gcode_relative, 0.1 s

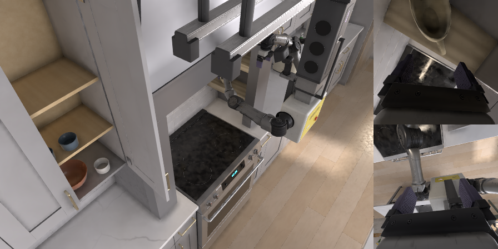R 306 58 804, 0 0 -100, 0 -100 0, 94. L 686 -73 431, 16 -40 -90, -93 -36 0, 90. Base. Camera -433 1583 1892, 49 -51 -71, -75 -66 -4

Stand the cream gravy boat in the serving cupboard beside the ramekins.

T2 G91 G1 X0.8 Y-9.7 Z-2.8 A-2.9 B-1.4 C1.2 S54.0
